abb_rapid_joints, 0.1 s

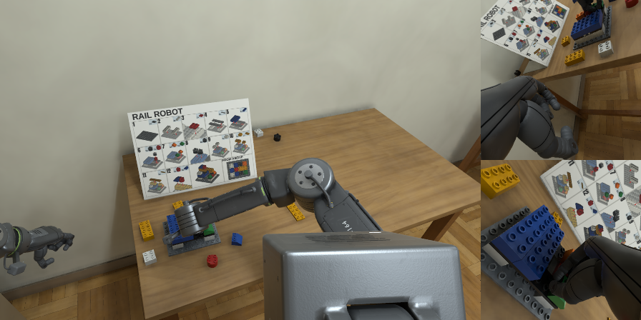R joints 99 4 -119 84 61 -73 87, 574 0 52, -1 -27 -96, 100 -4 0, 0, tips 13 32 103, 14 46 104, 5 36 61, -8 34 54, -18 33 49. L joints 94 64 -104 76 122 -53 -50, 573 364 99, 0 0 -100, -64 77 0, 16, tips 14 -20 91, 14 -59 92, 5 -37 63, -8 -34 55, -18 -33 50. Torso joints 640. Base. Camera 28 115 789, 70 -30 -64, -36 -93 4
T_ROB_R: MoveAbsJ [98.9,4.2,-119.2,83.9,61.4,-73.3,87.4], vmax, fine, tool0;
T_ROB_R: g_MoveTo 0.0;
T_ROB_R: Set_thumb [12.9,32.0,103.0];
T_ROB_R: Set_index [13.8,46.3,103.6];
T_ROB_R: Set_middle [5.5,36.4,60.9];
T_ROB_R: Set_ring [-8.4,34.0,54.5];
T_ROB_R: Set_little [-18.1,32.8,49.1];
T_ROB_L: MoveAbsJ [93.8,64.0,-103.5,75.9,122.1,-53.5,-50.2], vmax, fine, tool0;
T_ROB_L: g_MoveTo 15.7;
T_ROB_L: Set_thumb [14.4,-19.6,90.6];
T_ROB_L: Set_index [13.9,-59.2,91.6];
T_ROB_L: Set_middle [5.3,-36.6,62.5];
T_ROB_L: Set_ring [-8.4,-33.9,55.5];
T_ROB_L: Set_little [-18.2,-32.9,50.3];
Set_torso [639.9];
Set_base [0.0,0.0,0.0];

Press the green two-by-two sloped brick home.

T_ROB_R: MoveAbsJ [99.0,4.5,-119.3,84.1,61.3,-73.3,87.3], vmax, fine, tool0;
T_ROB_R: g_MoveTo 4.0;
T_ROB_R: Set_thumb [12.3,27.2,104.5];
T_ROB_R: Set_index [12.3,51.0,105.2];
T_ROB_R: Set_middle [5.0,36.4,62.5];
T_ROB_R: Set_ring [-8.4,33.4,55.8];
T_ROB_R: Set_little [-17.9,33.2,50.1];
T_ROB_L: Set_thumb [14.4,-19.3,91.2];
T_ROB_L: Set_index [14.0,-58.5,91.5];
T_ROB_L: Set_middle [5.3,-36.5,62.8];
T_ROB_L: Set_ring [-8.4,-33.9,55.9];
T_ROB_L: Set_little [-17.9,-32.9,50.6];
